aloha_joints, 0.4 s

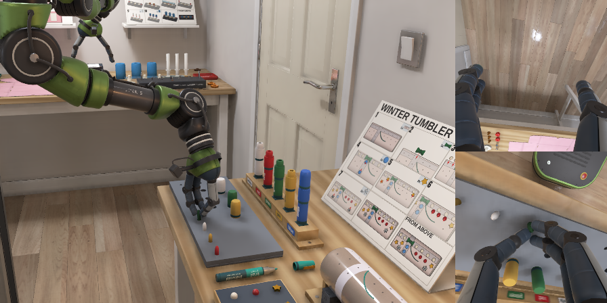R joints -9 -11 83 -38 -69 -90, 382 -227 26, -3 6 -100, -37 93 7, 0, tips 0 -9 145, 12 9 147, -12 4 145. L joints 65 32 64 -38 -110 -74, 253 741 238, 0 0 -100, -100 0 0, 126, tips 0 75 145, 12 -74 147, -12 -74 147. Torso joints 841. Base. Camera 72 -1178 519, 34 88 -33, 93 -36 2
[1.133, 0.551, 1.114, -0.669, -1.922, -1.288, 1.00, 0.000, 0.075, 0.145, 0.012, -0.074, 0.147, -0.012, -0.074, 0.147, -0.155, -0.184, 1.452, -0.664, -1.197, -1.568, 0.00, 0.000, -0.009, 0.145, 0.012, 0.009, 0.147, -0.012, 0.004, 0.145, 0.841, 0.000, 0.000, 0.000]

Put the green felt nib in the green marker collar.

[1.133, 0.551, 1.114, -0.669, -1.922, -1.288, 1.00, 0.000, 0.075, 0.145, 0.012, -0.074, 0.147, -0.012, -0.074, 0.147, -0.156, -0.199, 1.511, -0.654, -1.233, -1.596, 0.00, 0.000, -0.005, 0.144, 0.012, 0.003, 0.145, -0.012, 0.005, 0.145, 0.841, 0.000, 0.000, 0.000]
